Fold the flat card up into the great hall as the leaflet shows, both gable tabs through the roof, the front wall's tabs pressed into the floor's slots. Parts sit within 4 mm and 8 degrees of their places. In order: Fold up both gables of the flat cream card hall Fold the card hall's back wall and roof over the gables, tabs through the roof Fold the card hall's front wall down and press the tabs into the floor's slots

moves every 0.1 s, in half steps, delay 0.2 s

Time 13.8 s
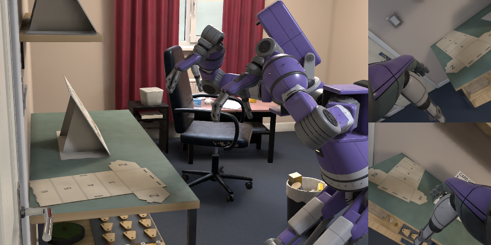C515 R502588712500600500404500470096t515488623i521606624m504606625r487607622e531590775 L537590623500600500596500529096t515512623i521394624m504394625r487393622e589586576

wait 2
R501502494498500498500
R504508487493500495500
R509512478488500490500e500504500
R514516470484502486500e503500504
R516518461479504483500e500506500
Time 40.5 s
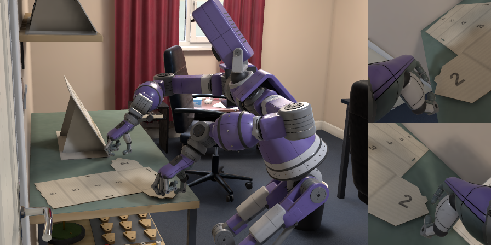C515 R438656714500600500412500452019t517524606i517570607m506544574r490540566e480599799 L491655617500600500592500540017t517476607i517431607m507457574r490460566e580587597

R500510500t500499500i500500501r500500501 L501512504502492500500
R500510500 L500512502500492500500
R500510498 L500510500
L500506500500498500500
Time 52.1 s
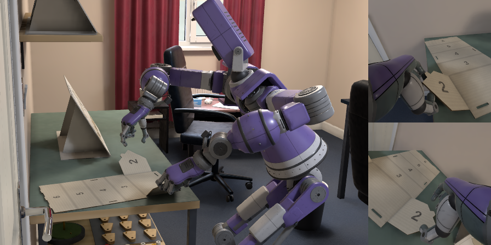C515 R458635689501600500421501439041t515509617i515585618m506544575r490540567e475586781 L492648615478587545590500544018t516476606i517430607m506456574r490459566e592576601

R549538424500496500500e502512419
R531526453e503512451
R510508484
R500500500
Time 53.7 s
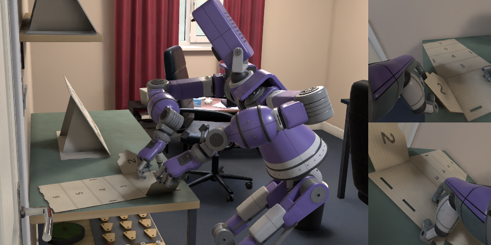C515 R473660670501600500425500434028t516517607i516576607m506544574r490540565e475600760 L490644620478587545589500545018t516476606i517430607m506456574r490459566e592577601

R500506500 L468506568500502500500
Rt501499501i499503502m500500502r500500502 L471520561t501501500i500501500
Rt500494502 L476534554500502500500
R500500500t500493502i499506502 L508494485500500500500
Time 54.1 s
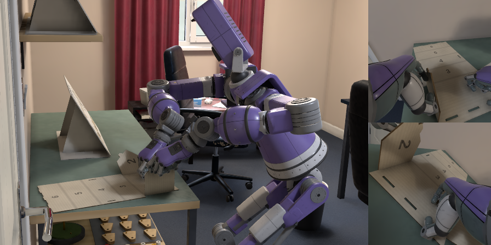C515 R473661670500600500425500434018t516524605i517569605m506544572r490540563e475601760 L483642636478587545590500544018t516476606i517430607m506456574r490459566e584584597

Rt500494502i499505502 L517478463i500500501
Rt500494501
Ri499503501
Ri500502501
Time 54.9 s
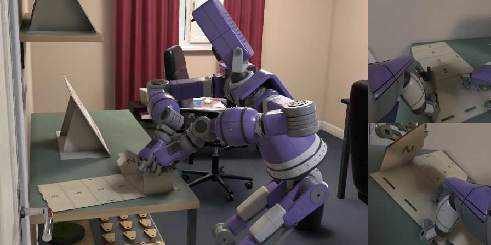C515 R473660670500600500425500434028t516517607i516576608m506544575r490540566e475600760 L482642637478587545590500544018t517477606i517430608m506456574r490459566e582585597

R499512504502500500500t501500500 L475554546
R499512504 L486548526500498500500
Rt501500500i499500501 L492542515
Rt500500499 L495536509
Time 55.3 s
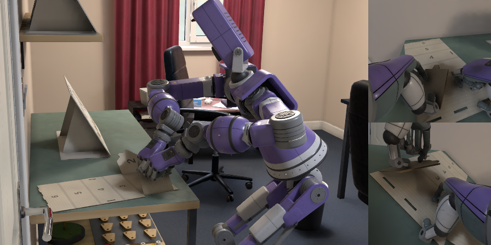C515 R473660670500600499425500434028t517517607i517576607m506544575r490540566e475601760 L478650646478587545590500544018t517477606i517430607m506456574r490459566e573594596

L497526505
L496516503
Rt500501500 L498508500
Ri499499502 Li499499501
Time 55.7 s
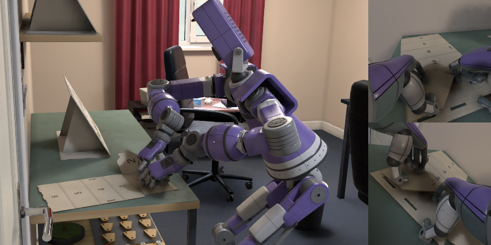C515 R473660670500600500425500433028t517518606i516576607m506544575r490540566e475601760 L476658648478587545590500545018t517477606i517430607m506456574r490459566e570598596

Lt499499501
Rt499500500
R497500505
R491462509502506498500t499500500 L498506500
R482426517500512500500
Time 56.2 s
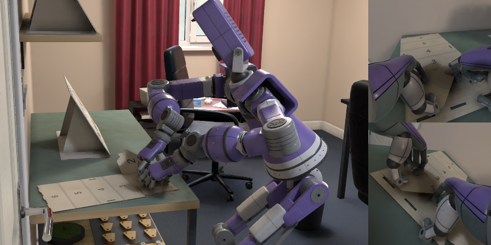C515 R473660670500600499425499434027t517518606i516576607m506544575r490540566e475601760 L476658648478587545590500544018t517476606i517430607m506456574r490459566e569599596

R472418531498514498500i500500499e496450527
R463436546497514496500e497458547
R452460568495512495500e500480577
R446482583491512493500e505498598 Lt498499501
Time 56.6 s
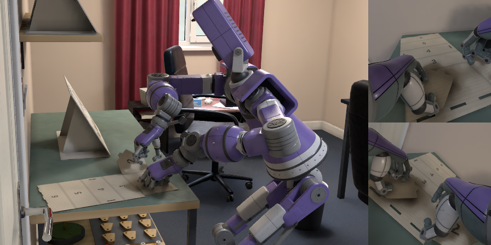C515 R469648674500600499421500439027t516518606i516575609m506544575r490540566e474594764 L476658648478587545590500545018t517476606i517430607m506456574r490459566e569599596

R443492588489512494500e513506597
R442496586491512493500e518506592
R444498583491512493500e523506587
R448502581489510494500e527510581
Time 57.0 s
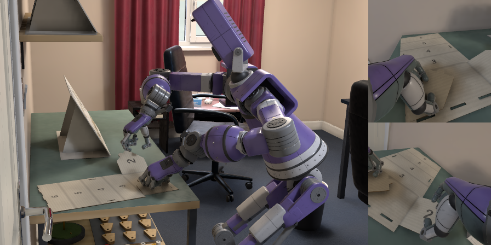C515 R457642692504600492415499448027t516518606i516575608m506544575r490540566e475592783 L476658648478587545590500545018t517476606i517430608m506456574r490459566e569599596

R455516565482508491500
R468536545478506485500
R483552521471504484500 Lt499500501
R497558492472502486500
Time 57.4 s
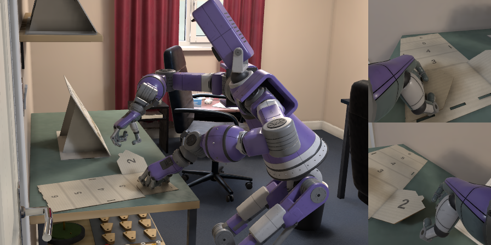C515 R448643707509598483412500453027t516518606i516575608m506544575r490540566e481595801 L476658648478587545590500545018t517476606i517430608m506456574r490459566e569599596

R514548461476500489500
R523524442483500493500e492528473
R517488451485500492500e491506479
R511460464487500492500e492492487
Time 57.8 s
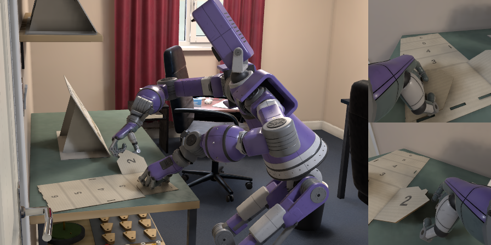C515 R448654703519591463411500454027t516518606i516575608m506544575r490540566e484605805 L476658648478587545590500545018t517476606i517430608m506456574r490459566e569599596

R511456468491500495500e489486483
R516464459
R521470450
R527476441
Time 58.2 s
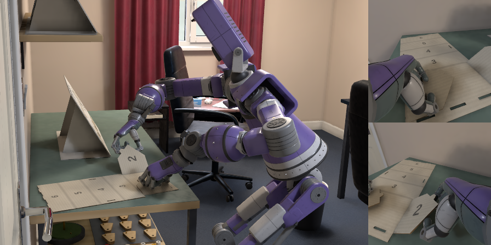C515 R451647694523587455411500455027t516518606i516575608m506544575r490540566e482604801 L476658648478587545590500544018t517476606i517430608m506456574r490459566e569599596

R531486437
R533498436i500500499
R531512441
R530522445e492514449
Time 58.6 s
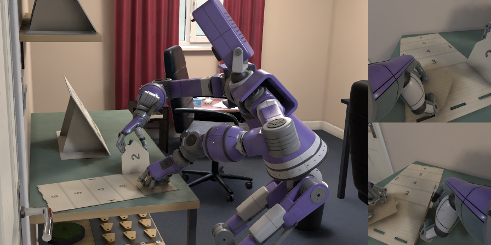C515 R457642683523586455411500455027t516518606i516575608m506544575r490540566e478604791 L476658648478587545590500544018t517476606i517430608m506456574r490459566e569599596

R529532449e495518452
R526538456i500500501e498522458
R517544467
R511542476
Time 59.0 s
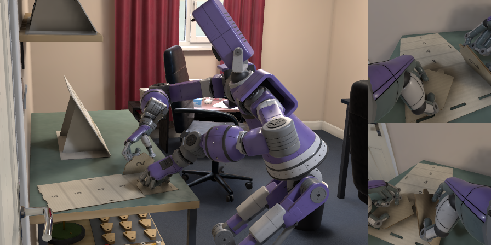C515 R464647670523587455411500455027t516518606i516576607m506544575r490540566e476607780 L476658648478587545590500544018t517476606i517430608m506456574r490459566e569599596

R508536485i500500501
R504528489
R503520491
R501514494
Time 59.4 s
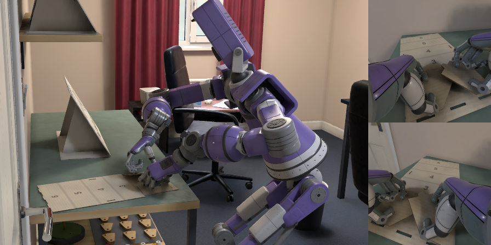C515 R467655665523587455411500455026t516518606i516575608m506544575r490540566e477613774 L476658648478587545590500544018t517476606i517430608m506456574r490459566e569599596

hold
hold
R498502498
hold
hold
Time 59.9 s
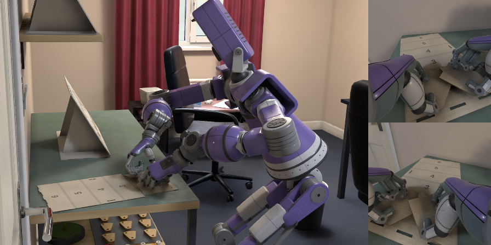C515 R467656665523586455411500455026t516519606i516575607m506544575r490540566e477614774 L476658648478587545590500545018t517476606i517430608m506456574r490459566e569599596

hold
Ri499502501
Lt500500502
Lt500500501
R498502500
hold
Rt500497501i499505500 L493498497498500498500t499505502i499495500
Ri499506500 L482472491491504495500t497509502i498490500
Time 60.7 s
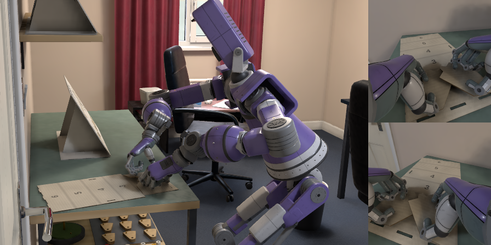C515 R467656665523587455411500455026t516518606i516574608m506544575r490540566e477614773 L476658648478587545590500544018t517476606i517430608m506456574r490459566e569599596

L470446486483510495500t498509501i499491500
Ri499503500 L461440484481516493500t500504499i500497500
R502502500t499498500 L455454487481518493500t501500499
Ri499500500 L448472490481518495500t501499499i500502500
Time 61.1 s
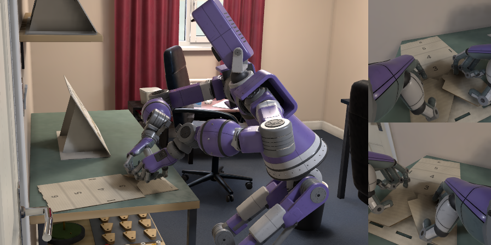C515 R466656665523587455411500455030t517517607i516580608m506544575r490540566e477614774 L472651646483591538592500540031t515485608i516421608m506456574r490459566e567599596

Ri500499500 L442486491481520497500
Ri500498500 L442498491484520498500
Rt499498500i500498500 L440502491484522498500
Ri500498500 L440504491484522498500
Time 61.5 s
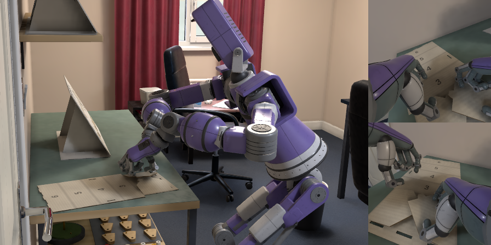C515 R466656665523587455411500455031t516516607i516580608m506544575r490540566e477614773 L461646643492596527597501526030t516484607i516422608m506456574r490459566e555603597

L440502491482520499500
L442502491482520499500e444504521
L440502493484520498500e445500523
L438502493484520498500
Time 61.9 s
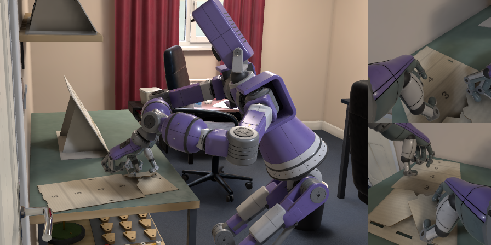C515 R466656665523587455411500455030t516516607i516578608m506544575r490540566e477613773 L448646641497599516599501510030t516484607i516422608m506456574r490459566e543607601

L442508493484520498500
L448518494486518500500
L457526496488514502500
L474532500492510501500
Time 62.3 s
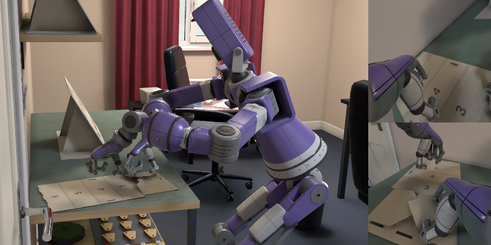C515 R467656665523587455411500455030t516516607i516578608m506544575r490540566e477613773 L435648638501600504600500494030t516484607i516422608m506456574r490459566e530608607

L486534502496506501500
L492534503
L494532503500502500500
L494532503
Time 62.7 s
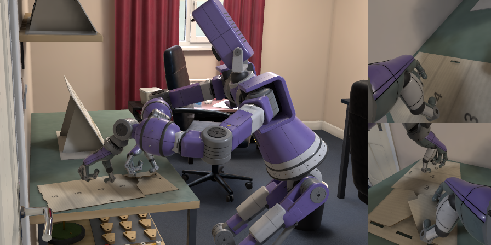C515 R467656665523587455411500455030t516516607i516578608m506544575r490540566e477613773 L430655638500600500599500488030t516484607i516422608m506456574r490459566e525610611

L497528505500502500500
L498514502
Rt499498500
Li500499500
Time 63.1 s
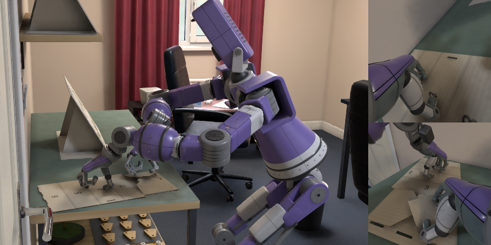C515 R467656665523587455411500455030t516516607i516578608m506544575r490540566e477613773 L429660639500600500599499486030t516484607i516423607m506456574r490459566e524613612

R498500500500498500500
R498490502502494502500
R495476507505488503500t500498499
R491462518509480505500
R486454526511474506500t501500499 Lt500499500
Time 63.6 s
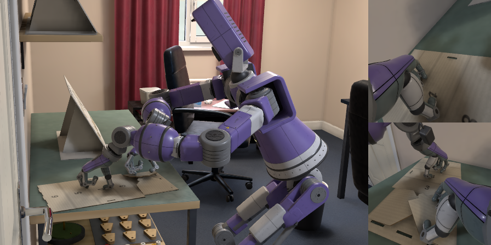C515 R467655665524587457412500453031t515515607i516578608m506544575r490540566e477612774 L429660639500600499599500486030t516484607i516422607m506456574r490459566e524613613

R481452533511470508500t501501500
R478456540509468509500
R475460550512466510500 Li500499501
R472470555512468512500
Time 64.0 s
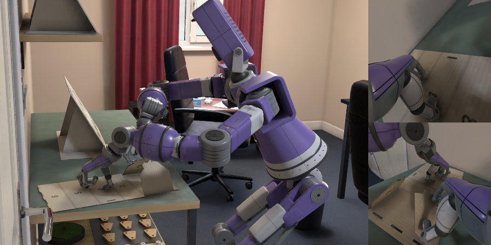C515 R465647670526590466420500440031t516515607i516578607m506544575r490540566e475602777 L429660639500600499599499486029t516484607i516422607m506456574r490459566e524613613

R468480557512468514500e505474536
R471486549512468514500e504478524 Lt500501500
R482476525510468513500e501480506
R493464505508468511500e499480492
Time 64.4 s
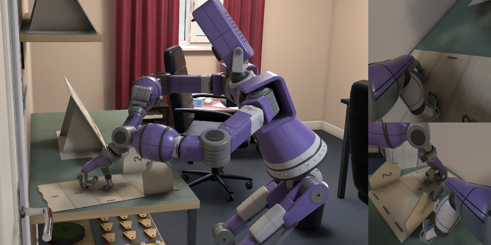C515 R458639683523595482439500421030t516516607i516578608m506544575r490540566e476595785 L429660639500600500599500486029t516483607i516423607m506456574r490459566e524613613

R497456494506470511500 Lt500501500
R501462492506470513500
R502468490504470514500
R506474485504470514500 Li499498501
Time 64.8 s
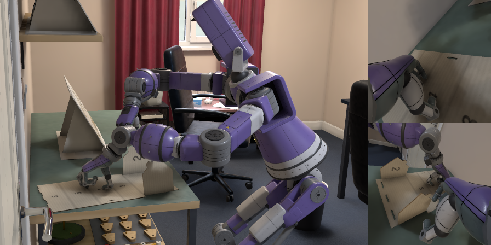C515 R456632686517598492459500409030t516516607i516578608m506544575r490540566e476591784 L429660639500600500599500486029t516484607i516423607m506456574r490459566e524613613

R511482478504472514500
R514490470504472514500
R515496467502472514500
R514498470502474512500
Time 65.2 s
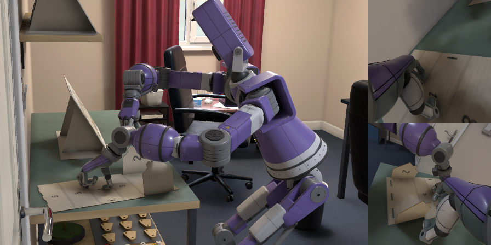C515 R456627684509600497478499402030t516516607i516578608m506544575r490540566e475588779 L429660639500600500599500486029t516484607i516423607m506456574r490459566e524613613

R507500483501486506500
R501500494500496502500 Lt500501500
Li499497501
hold
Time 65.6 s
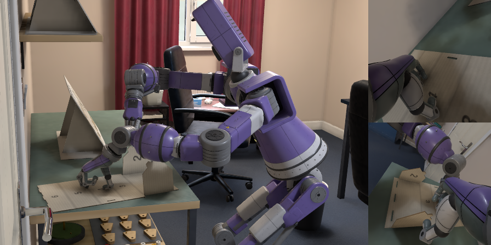C515 R459626677500600500498500400030t516516607i516578608m506544575r490540566e474588773 L429660639500600500599500486029t516484607i516423607m506456574r490459566e524613613

R500506500t500503499i500496500
R500526500t501509499i501491500e499504504
R498544500t501513499i501488500e499514504 Le502498498
R498548502i501493500
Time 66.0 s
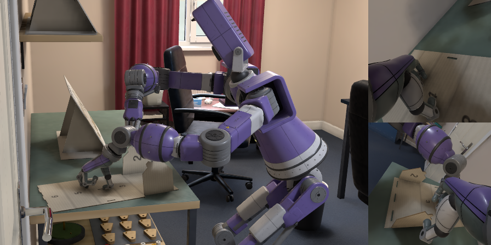C515 R459627677500600500498500400027t516518607i516575608m506544575r490540566e474588773 L429660639500600500599500486029t516484607i516422607m506456574r490459566e524613613

R498540500i501495500 L500508500500500500500
R498528500t499493500i500499499m500500499r500500499 L502508500
Rt500493500i500499500 Li500499501
Rt501500500i500499500
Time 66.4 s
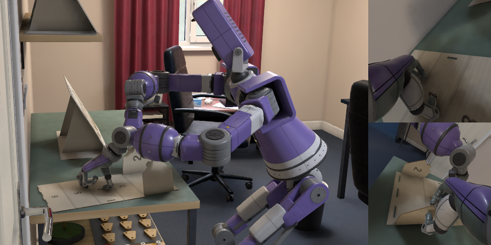C515 R459635678500600500498500400011t517529606i518566608m506544575r490540566e474592773 L429660639500600500599500486030t516484607i516421608m506456574r490459566e524613612

R500500500t500503500
Rt500504500m500500501r500500501 Lt501501500i500500501
Rt500501500i500499500
Rt500503499i500496499m500500499r500500499
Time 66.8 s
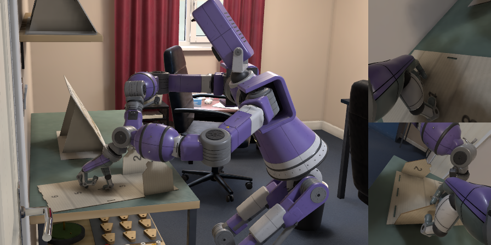C515 R459636678500600500498500400012t517527606i518564607m506544574r490540566e474593773 L429660639500600500599500486030t516484607i516421608m506456574r490459566e524613612

Rt500503500i500497500m499500500r501500500
Rt500504500i500496500 Li500500501
Rt500504501i500496501m500500501r500500501
Ri500495500 Li500501501
Rt500503500i500495500
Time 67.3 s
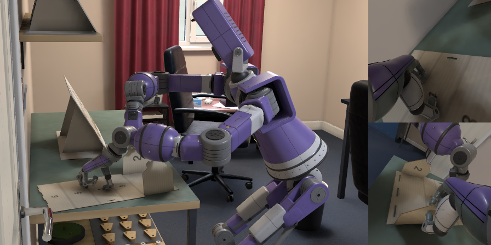C515 R459636678500600500498500400007t517531606i518561608m506544574r491540566e474593773 L429660639499600500599500486030t516484607i516421608m506456574r490459566e524613612

Rt500503500i501495500
Rt500503500i500495500 Lt501500500
Rt500503500i500495500
Rt500503500
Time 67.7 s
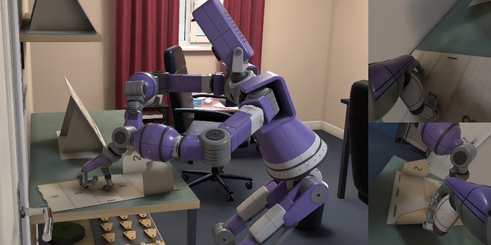C515 R459636678500600500498500400000t517535607i519555608m506544574r490540566e474593773 L429660639499600500599501486030t516484607i516422608m506456574r490459566e524613612

Rt501501498i501497498r500500499
Rt501505496i501494495m500500497r500500497
R493498497500502500500t502508494i502491493 Li500501500
R480490489500504500500i502492494m500500497r500500497
R463484481500508500500t502510495i502491494m500500497r500500497
R447484474500508500500m500500497r500500497
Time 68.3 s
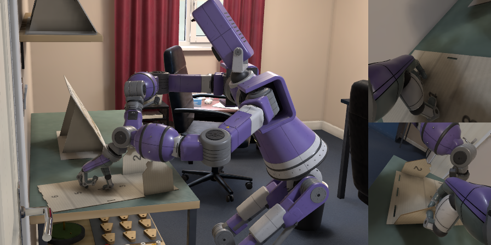C515 R459636677500600500497500400000t517535606i519553608m506544572r490540564e474593773 L429660639499600500599501486030t516484607i516422608m506456574r490459566e524613612

R437492469500508500500t502509496m500500497r500500497
R428502466500510500500m500500497r500501497
R426514465500510502500 Li500501500
R430524464500508502500t504510496m500500497r500501498
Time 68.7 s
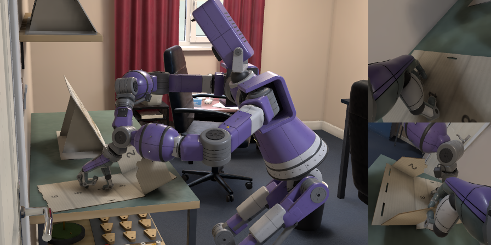C515 R449633672501600500492500400000t516535606i519552608m506544568r490540560e474592765 L429660639500600500599500486029t516484607i516422608m506456574r490459566e524613612

R437530469500510502500
R447534474500516502500m500500497r500501498
R465526481
R497502496498498502500
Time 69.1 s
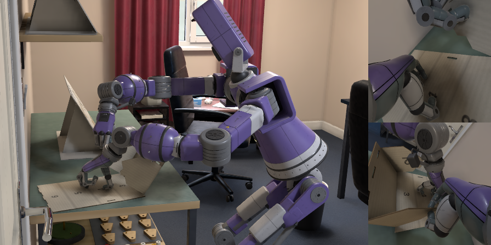C515 R434636665501600501486501401000t514536606i519552608m506544564r490541557e477594749 L429660639500600500599500486029t516484607i516422607m506456574r490459566e524613612

R526482512498492502500e487490547
R548472525500494502500e481482576
R561472529e484480579
R563480529t506511495i501493496m500501500r500501500e489484571
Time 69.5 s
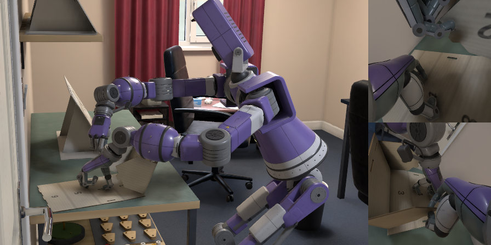C515 R433637664500600500485500401000t514535606i519552608m506544563r490542556e477594748 L429660639500600500599500486029t516484607i516422607m506456574r490459566e524613612

R550490523
R528496512
hold
Rt507512493i501494497 Li500500501
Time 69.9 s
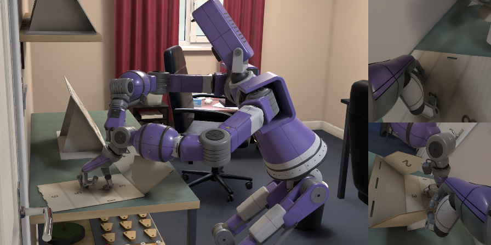C515 R445633670499600500486500401000t514535607i519551607m506545563r490543556e474591762 L429660639500600500599500486029t516484607i516422607m506456574r490459566e524613612

R500500500
Rt505507496i501496498 L504492499500502500500
Rt501501500i500499500 L510454498500506500500
Rt499499500i500501500 L514416500502508500500
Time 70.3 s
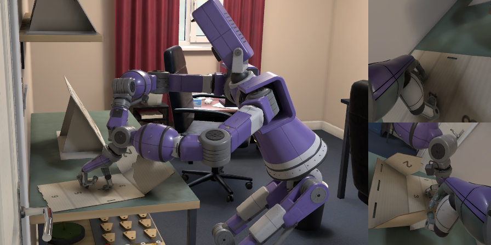C515 R446633671500600500486500401000t514535608i519551607m506545563r490543556e474590763 L429660639500600500599500486029t516484607i516423608m506456574r490459566e524613612

Rt499498500i500502500 L520402499502510500500t499500500i500500499
Rt500497500i500503500 L526408496500510500500
Rt500497500i499504500 L534412495500512500500e517460481
Rt501494499i498511500m500499505r500498504 L543418493500516498500
